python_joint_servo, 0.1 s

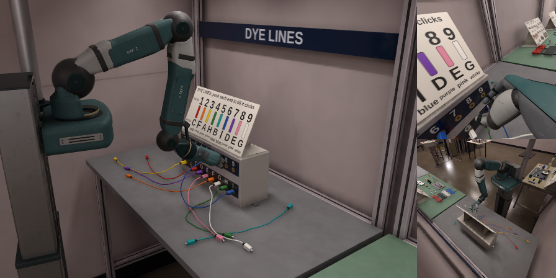R joints -4 62 132 -69 74, 519 67 179, 52 61 -60, 67 -72 -16, 14, tips 15 27 125, 15 67 126, 6 44 75. Torso joints 904. Base. Camera 27 -1151 737, 34 88 -34, 93 -36 -1
arm.servo_j([-0.065, 1.083, 2.301, -1.202, 1.285])
arm.gripper.move(0.014)
arm.move_thumb(0.015, 0.027, 0.125)
arm.move_index(0.015, 0.067, 0.126)
arm.move_middle(0.006, 0.044, 0.075)
torso.move(0.904)
base.move(0.000, 0.000, 0.000)

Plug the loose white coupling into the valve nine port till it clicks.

arm.servo_j([-0.014, 1.020, 2.339, -1.205, 0.975])
arm.move_thumb(0.015, 0.026, 0.125)
arm.move_index(0.014, 0.067, 0.126)
arm.move_middle(0.006, 0.044, 0.074)
base.move(0.000, 0.000, 0.001)
